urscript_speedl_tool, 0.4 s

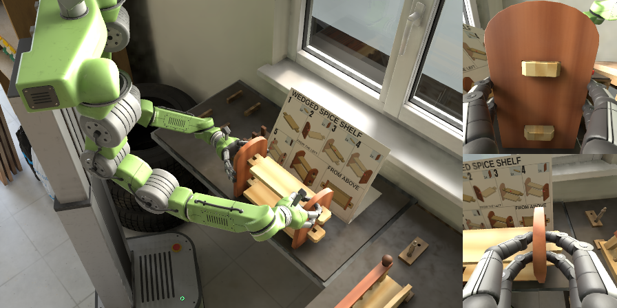R 198 1184 852, 59 56 58, 66 7 -75, 11, tips 18 -14 145, 18 13 145, -18 14 145, -18 -14 145. L 28 1267 1096, 66 -1 -75, -75 -1 -66, 126, tips 18 76 144, 18 -75 145, -18 -75 145, -18 76 144. Base. Camera 2201, -2 74 67, 100 3 0

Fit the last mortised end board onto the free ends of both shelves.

speedl(in_tool([-0.002, -0.013, 0.002, -0.05, 0.00, -0.06]), a=5) # right
rq_move(255) # right
set_thumb([0.000, 0.000, 0.000]) # right
set_index([0.000, 0.000, 0.000]) # right
set_middle([0.000, 0.000, 0.000]) # right
set_ring([0.000, 0.000, 0.000]) # right
speedl(in_tool([-0.007, 0.001, 0.020, 0.00, 0.02, 0.02]), a=5) # left
rq_move(12) # left
set_thumb([0.000, 0.000, 0.000]) # left
set_index([0.000, 0.000, 0.000]) # left
set_middle([0.000, 0.000, 0.000]) # left
set_ring([0.000, 0.000, 0.000]) # left
set_base([0.000, 0.000, 0.000])
